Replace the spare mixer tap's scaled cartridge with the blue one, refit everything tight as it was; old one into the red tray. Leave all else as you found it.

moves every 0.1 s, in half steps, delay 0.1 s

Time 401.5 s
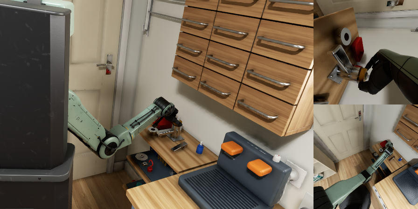C522 R553646560572563528464499593027t519524649i520586650m508554575r487552567e470629455

R502494500485500536500t501500500i501500500
R504494501485500536500t501500500i501501500
R504494501485502536500t501500500
R506494501487504534500i500500499
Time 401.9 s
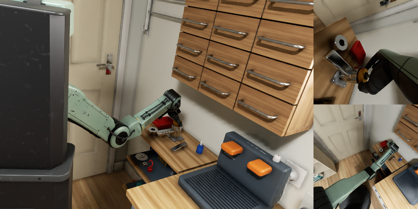C522 R553646560556580522464500593031t519522649i521589650m508554575r487552567e477621460

R504496499493514523500t500498500i500502500
R503498494499528510500t501494499i500506500m500499504r500498504
R503498490499534504500t500491500i499510500m500498508r500497507
R503498490499534504500t500490500i499514500m500498509r500497509
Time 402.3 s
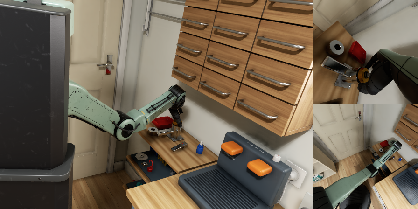C522 R553646559545589511478499598036t519518648i520594650m508553577r487551569e481614464

R506500489499534504500t500490500i499515499m500499508r500499507
R506502487500534502500t500490500i500511500m499500506r500500505
R506500487500534502500t500490500i500508500m499501504r500500503
R500498486500530502500t500489500i500507500r500500502
